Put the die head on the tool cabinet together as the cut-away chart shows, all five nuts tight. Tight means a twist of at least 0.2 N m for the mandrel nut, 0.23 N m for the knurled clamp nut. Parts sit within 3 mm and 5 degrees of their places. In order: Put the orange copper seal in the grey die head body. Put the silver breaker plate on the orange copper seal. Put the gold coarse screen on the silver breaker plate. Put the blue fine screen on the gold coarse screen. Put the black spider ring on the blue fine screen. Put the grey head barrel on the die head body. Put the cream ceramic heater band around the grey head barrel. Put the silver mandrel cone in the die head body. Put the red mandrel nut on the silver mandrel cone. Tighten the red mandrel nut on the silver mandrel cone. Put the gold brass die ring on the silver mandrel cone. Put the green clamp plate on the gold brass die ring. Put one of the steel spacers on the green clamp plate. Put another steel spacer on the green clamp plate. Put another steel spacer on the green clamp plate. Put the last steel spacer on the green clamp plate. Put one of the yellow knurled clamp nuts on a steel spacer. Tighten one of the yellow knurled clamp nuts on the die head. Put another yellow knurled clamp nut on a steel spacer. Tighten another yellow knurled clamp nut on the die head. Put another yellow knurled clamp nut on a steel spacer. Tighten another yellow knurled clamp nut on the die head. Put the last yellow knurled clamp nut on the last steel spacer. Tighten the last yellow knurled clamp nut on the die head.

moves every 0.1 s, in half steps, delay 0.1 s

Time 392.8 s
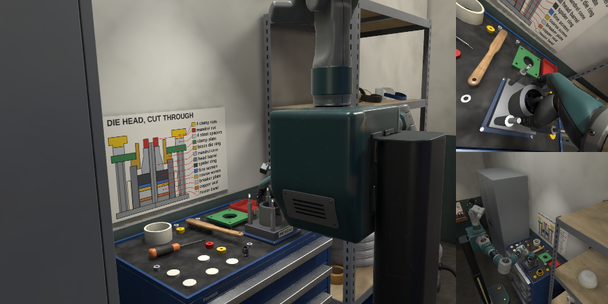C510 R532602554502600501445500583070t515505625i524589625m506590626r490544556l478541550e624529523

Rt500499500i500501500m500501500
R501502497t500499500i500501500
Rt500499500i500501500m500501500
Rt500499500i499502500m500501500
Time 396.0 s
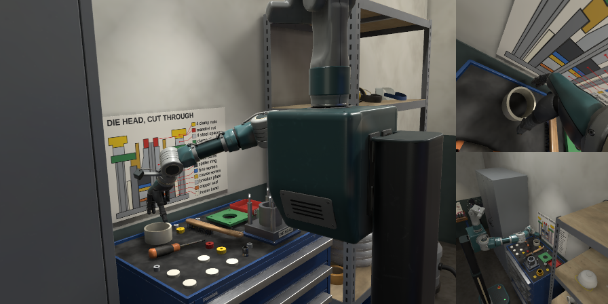C510 R435604550501600500445501583096t515489623i524605624m506605626r490540566l479539559e531530527

R503514501
hold
hold
hold
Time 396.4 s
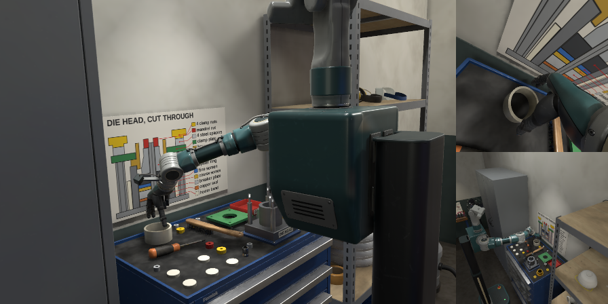C510 R435607551500600500445500583096t515488623i524605624m506605626r490540566l479539559e529532526

hold
R498514501
R497528503
R498534501
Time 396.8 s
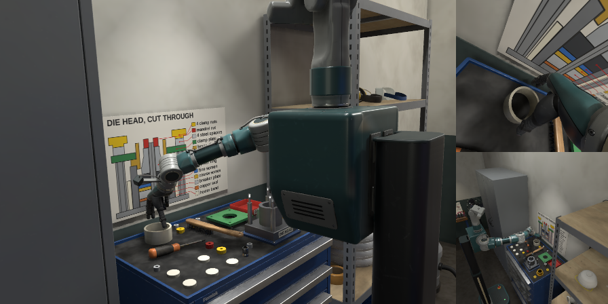C510 R435609551500600500445500583096t515488623i524605624m506605626r490540566l479539559e529533526

R500526500t500503501i500493501m500498500
R501516497t500508501i500491501m500492500
R502506499t500512501m500489500
Rt500506500i500495500m500496500
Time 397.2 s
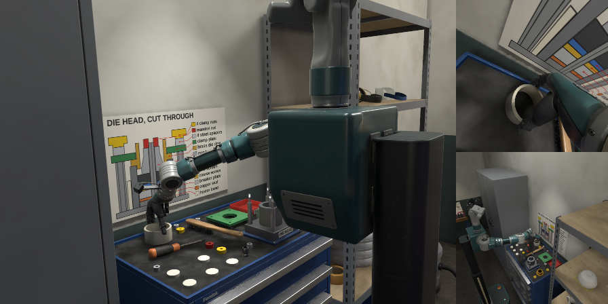C510 R434614552500600500445500583091t515493624i524597625m506600626r490540566l479539559e527537524

Rt500501501i500498501
Rt500509502i499494501m500496500r500500499l500500499
Rt500519502i499490501m500492500r500500497l500500497
R502496495t501526502i499488501m500489500l501500497
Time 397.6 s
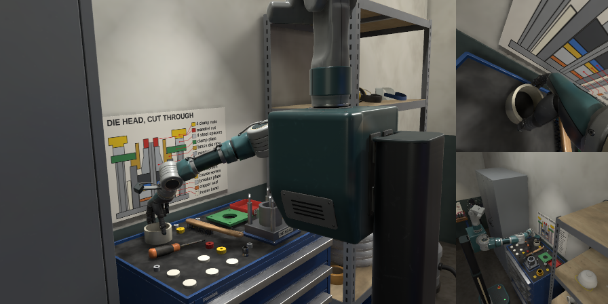C510 R434614552500600500445500583087t515495625i524596625m506598625r490540565l479539558e527537524

R505476496t501524502r500500497
R514452497t501523501i499487501m500488500r500500497l501501498
R547436500l500500498e546456532
R583434499t500523501r500500497l500500498e581448547
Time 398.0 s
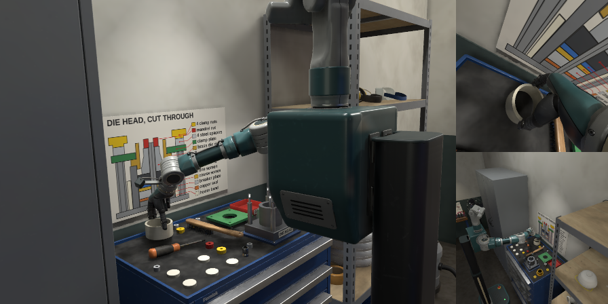C510 R438606552500600500445500583086t515496625i524596625m506597625r490540561l479540555e533532528

R609434501m500489500l500500498e603448548
R614434499r500501497l500501498e608452539
R614436497
R609436496
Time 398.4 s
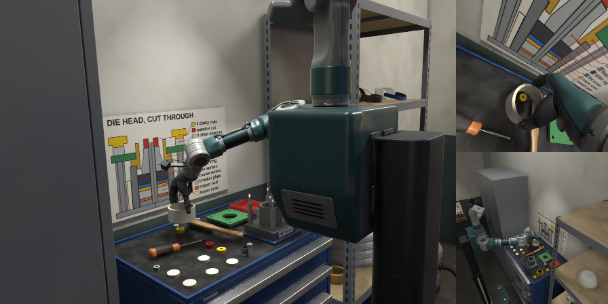C510 R459595553499600501445499583086t515496625i524596625m506597625r490540558l479540553e550523535

R609434496r499501499l500501499
R611434496
R611434500e616478496
R610436503r500501499l500501499e617480487
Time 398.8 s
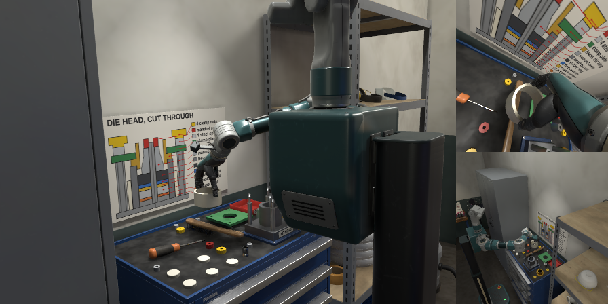C510 R482582553499600501445499583086t515496625i524596625m506597625r490541557l478541552e575517538

R610436504e614492480
R611438502e618504472
R615442500e619512463
R618452497
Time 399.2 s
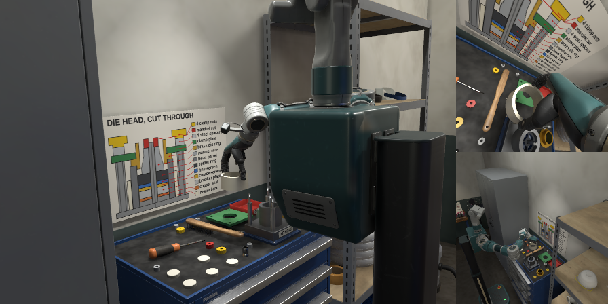C510 R505569554499600501445499583086t515496625i524596625m506597625r490542556l478542551e600515534

R616484498
R608520499
R578566499
R546594498
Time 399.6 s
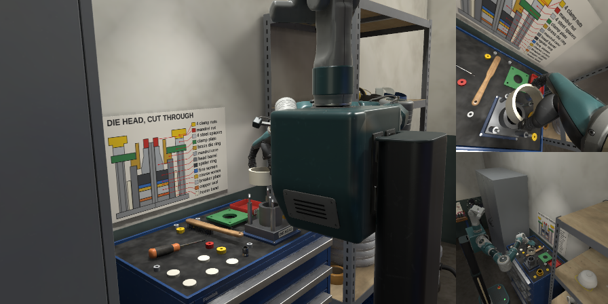C510 R528569554499600500445499583086t515496625i524596625m506597625r490542556l478542551e623523524

R518586498
R505558496
R501528496
R502510495
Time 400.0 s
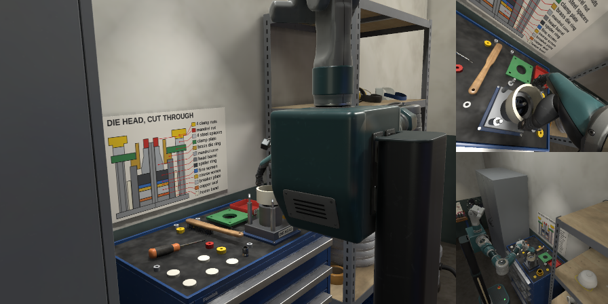C510 R532585554500600500445500583086t515496625i524596625m507597625r490542556l478542551e628528520

hold
R501500496
hold
hold
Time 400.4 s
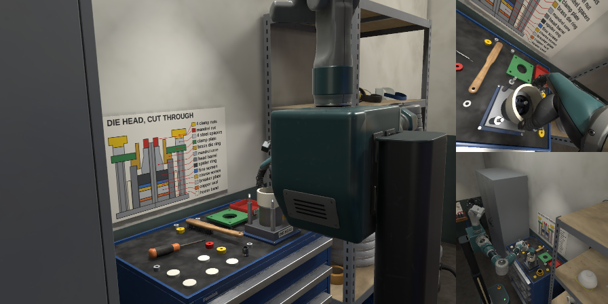C510 R532586554500600500445500583086t515496625i524596625m507597625r490542556l478542551e628528520

R499498498
R499500496502500499500
R499504496
R499508498
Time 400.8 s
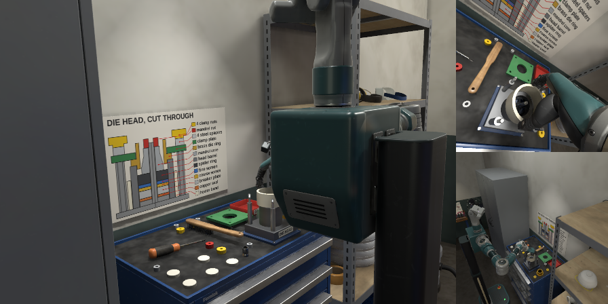C510 R532586554500600501445499583086t515496625i524596625m507597625r490542556l478542551e628528521

R500510500
R501508497
R501504496
hold
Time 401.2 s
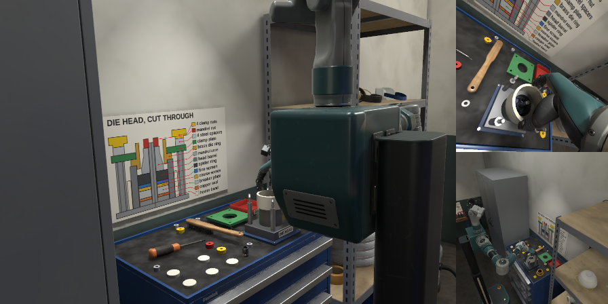C510 R532589554500600501445499583086t515496625i524596625m507597625r490542556l478542551e628528521

hold
hold
R499512496
R499528496502500499500
R499538496
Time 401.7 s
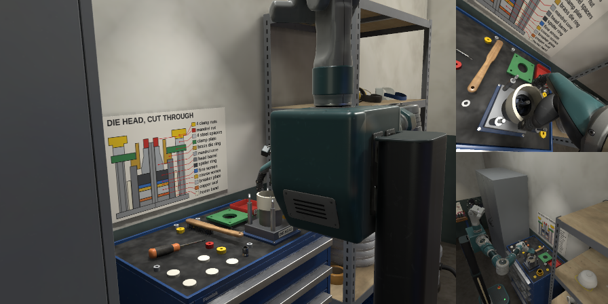C510 R532590554500600501445499583086t515496625i524596625m507597625r490542556l478542551e627528521

R499538498
R501538497
R499538498
R499532496
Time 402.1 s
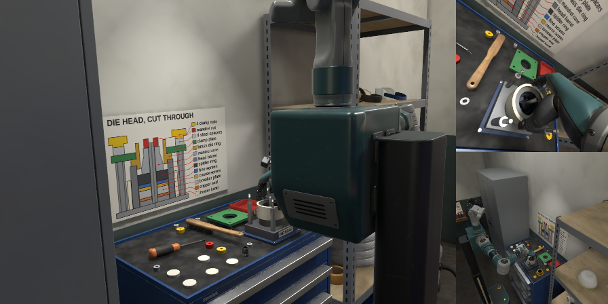C510 R532598555500600501445499583086t515496625i524596625m507597625r490542556l478542551e626528522

R501524496
R501512496
hold
hold
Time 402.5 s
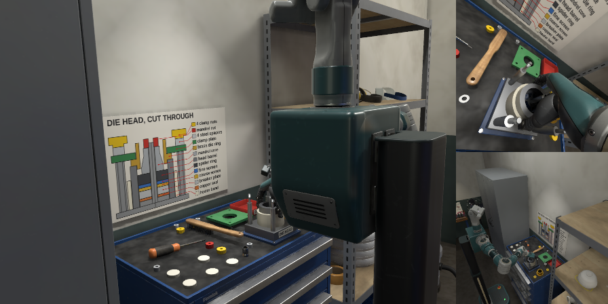C510 R532604554500600502445499583086t514496624i524596625m507597625r490542556l478542551e624529523

hold
R499502498t501511501i500494501m499494500
Rt501500500i500500501m500500501
Rt500499500i500501500m500501500
R501494497i500502500m500502500
R501474497t500499501i500502500m500502500
R502448499502502499500t500501501i499500500m501500500
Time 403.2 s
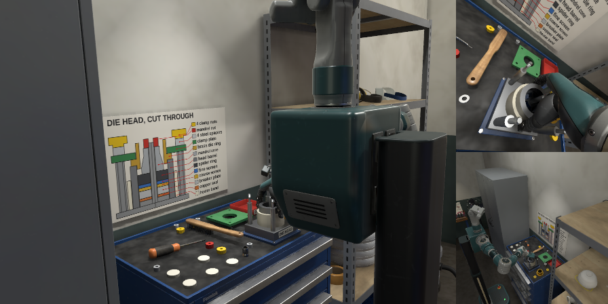C510 R532603555501600501445499583090t514493624i524598625m506599626r490542556l478542551e625529523

R500416506500510500500t500497500i500505500m500503500r500499501l500499501
R499396520500522500500t501503500i500498500m500498500r500498510l501497509
R496404546499546498500t501502501m499499500l501497508e473474519
R492428571497568499500t501508502i500493501m500496500r500500505l501499504e441460537
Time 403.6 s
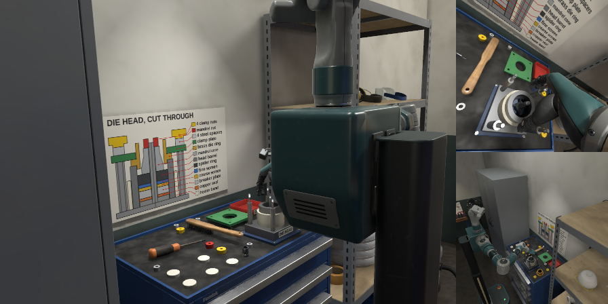C510 R532588557500600502451499587093t514493624i524601625m507601626r490540559l478540554e626528522

R487456586498580501500t500503500i500498500r500500502l500500502
R486476590500586500500t500508499i500494499m500492499r500500501l500500501
R487496592500588500500t500506499i500490500m500489500
R487512592502586499500t500508499i500489500m500488500
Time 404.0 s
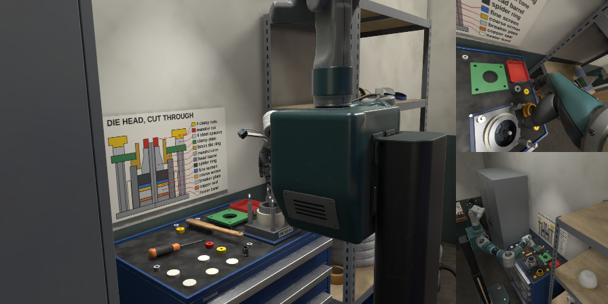C510 R530578576500600499511501599076t515502625i524592625m506593625r490540566l479539560e605519533

R488552579502576499500t500510500i500488500m500488500
R490590561502562499500t500511500i500490500m500489500e405524524
R497610537502540499500t500509500i500495500m500495500e425536517
R501608519502522499500t500503500i500497500m500497500e448536508
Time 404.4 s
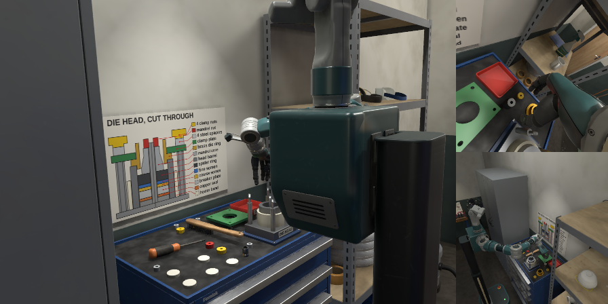C510 R528587591500600499554501584052t515512625i524579626m506580625r490540566l479539560e589520538

R505588507t500502500i500499500
R504560501503502501500t500503499i500496499m500496499r500500499
R501532497t500501500i500500499m500499500r500501500
R501514496i500501500r500500501
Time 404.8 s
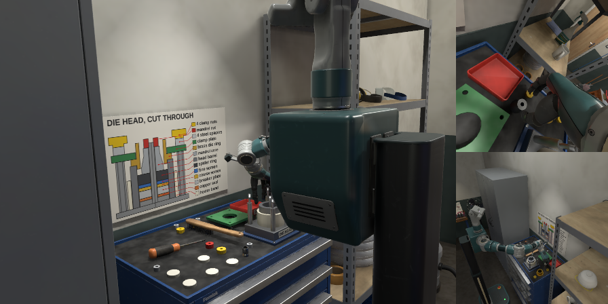C510 R528606594500600499562500578044t515517624i524576625m506576625r490540566l479539560e582527539

Rr500500501
hold
hold
R499514498
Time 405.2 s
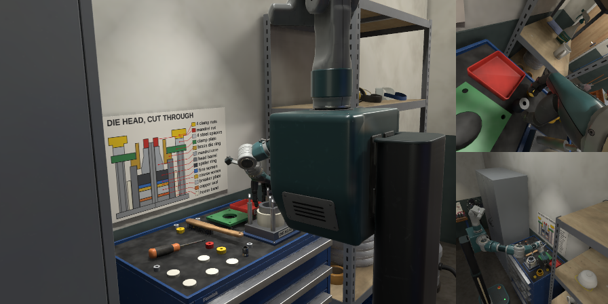C510 R528608594500600500562500578045t515517625i524577625m506576625r490540566l479539560e582528539

R499530498
R499536498
R499530498t500504500i500497500m500497500
R499518496t500509500i500492500m500491500
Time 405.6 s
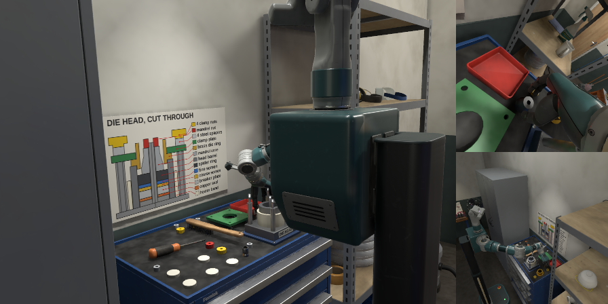C510 R528615594500600500562500578043t515517625i524576625m506575625r490540566l479539560e580531539

Rt500513500i500488500m500488500
Rt500512500i500488500m500489500
Rt500505499i500498500m500498499r500500499
Rt501511496i499498498m500496497r500500497l500501498
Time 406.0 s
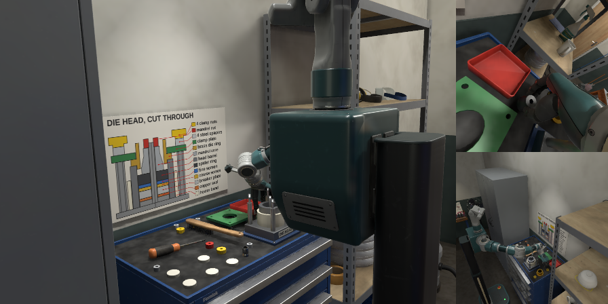C510 R527616594500600500562500578024t515527625i524565626m506565626r490540566l479539560e579531539

Rt501519493i499494497m499493495l501500497
R499494498t501519494i499492497m499491496r500500497l501500497
R499472496t501518494i499490497m500489496r500500497l501501498
R498444494r500500497l501500498
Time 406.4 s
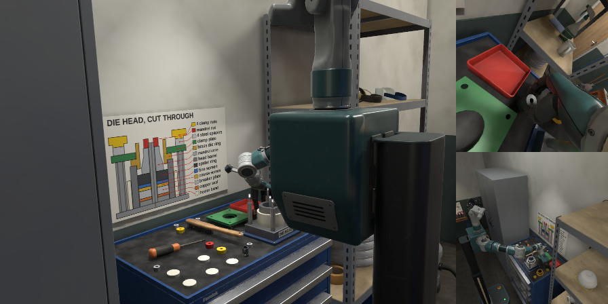C510 R527615594500600500562500578022t515529624i524566625m506566624r490540563l479539557e579531539

R498410494m500490497r500500497l500500498e516462498
R500382494r500500497l500500498e518452498
R499368492e521448494
R499372481r500501497l500501498
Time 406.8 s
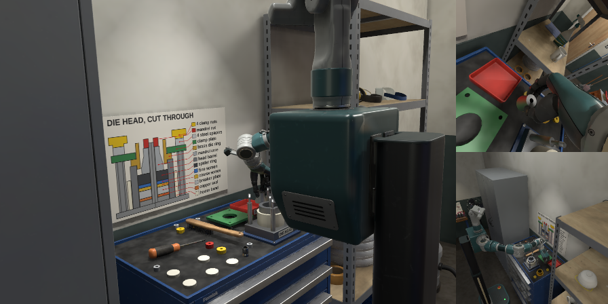C510 R527596594500600500562500578021t515529624i524566625m506565625r490540559l479540554e583524539

R502388452
R507412419
R511448391r499501499l500501499
R515482377e535494491
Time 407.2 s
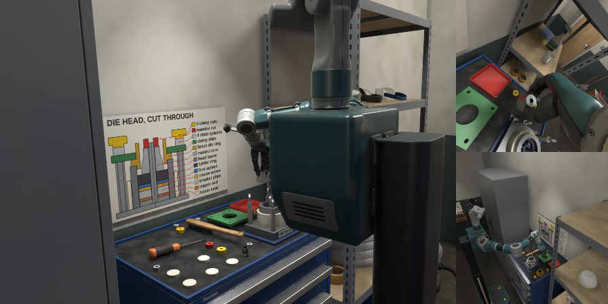C510 R528574579499600500562500578021t515529624i524566625m506565625r490541557l479541552e593516536

R515506373e525500493
R512514383r500502499l500500499e518504496
R510520416
R506524453
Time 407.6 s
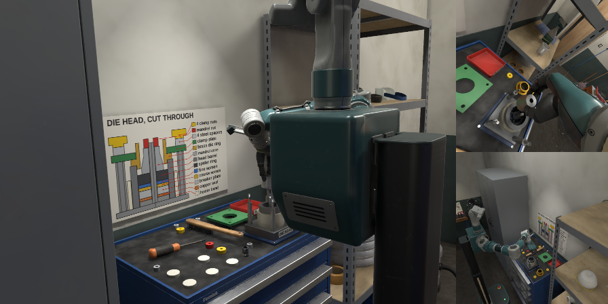C510 R531576558500600501562500578021t515529624i524566625m506565625r490543556l478542551e597516535

R503520480
R503512490
hold
hold
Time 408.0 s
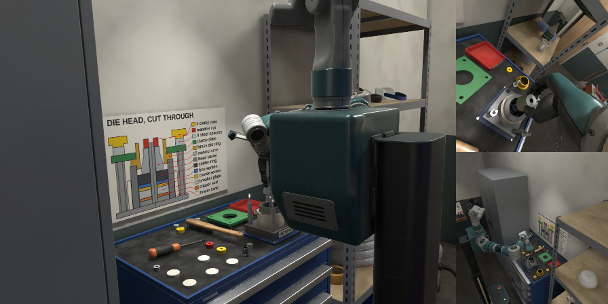C510 R532579555500600500562500578021t515529624i524566625m506565625r490543556l478541551e597517535

hold
hold
R498504494499500496500
R500510494499500492500
R500518494
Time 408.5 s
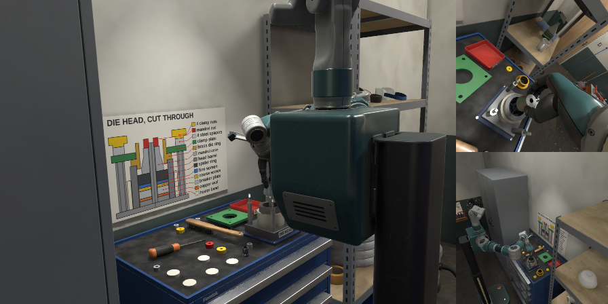C510 R532581554502600499562499578021t515529624i524566625m506565625r490543556l478541551e596517536

R502520495
R502520495
R501522496
R499532496
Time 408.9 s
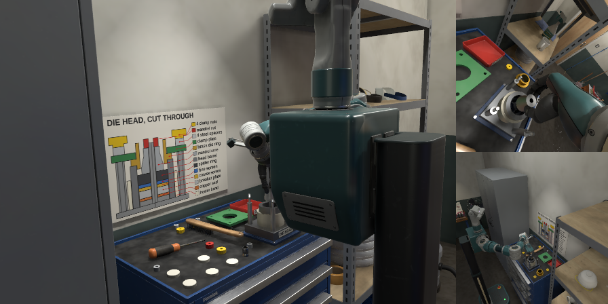C510 R532585554503600499562498578021t515529624i524566625m506565625r490543556l478541551e595519536

R499538496
R501536496
R501526496e496506501
R501512496e498500501
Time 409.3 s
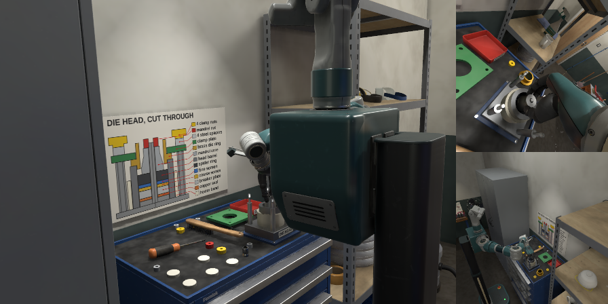C510 R532593554503600499562498578021t516529624i524566625m506565625r490543556l478541551e593522537

Re500498500
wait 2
R499502496t500513496i499492498m500492497
Rt500504499i500497499m500497499
R501504496t500499500i500501500m500501500
Rt500499500i500502500
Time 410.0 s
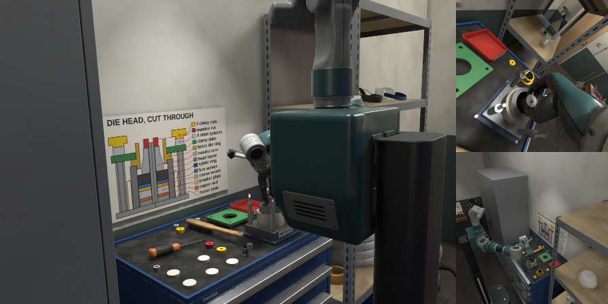C510 R532593554503600500562498578022t515529624i524566625m506565625r490543556l478541551e593521537

Rt500499500i500502500m500502500
Rt500498500i500502500m500502500
Rt500494500i500505500m500506500r500499501l500499501
Rm500506500r500500503
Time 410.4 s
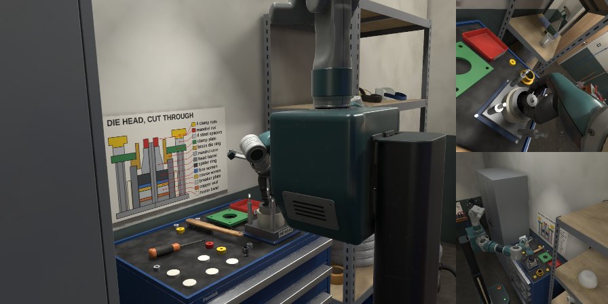C510 R532594554503600499562498578026t515527624i524569625m506568625r490543556l478541551e593522537

Rm500504500r500499505l501498505
Rt500498501i499501501r500497505l501499504
Rr500498505
R501496497r500499504l500500502
